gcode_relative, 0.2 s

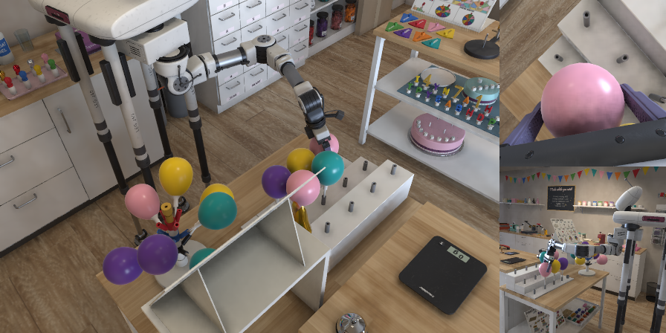R 762 204 955, 18 22 -96, 79 -61 1, 110. Base. Camera 1327 -838 2004, -48 53 -70, 77 63 -5

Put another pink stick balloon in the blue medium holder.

G91 G1 X1.7 Y1.5 Z-7.6
